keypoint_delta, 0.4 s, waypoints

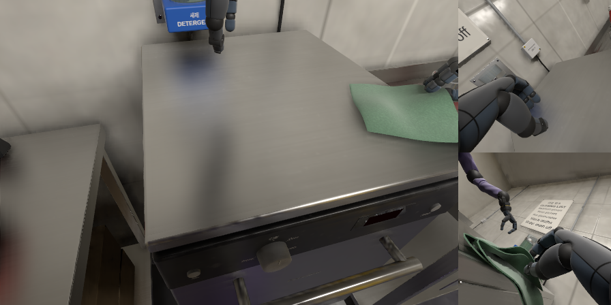R 335 198 354, -79 49 37, -45 -87 22, 2, tips 17 29 107, 26 46 108, 7 46 108. L -12 123 385, 6 95 30, -17 31 -94, 31, tips 17 -17 106, 26 -64 107, 7 -64 107. Head -15 44. Camera 1352, 0 70 72, 100 0 0

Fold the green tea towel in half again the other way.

R501497499497497502501505500t504539479i500474483m500483491 L500500500501499504499501496t500500500i500499500m500499500 E500500
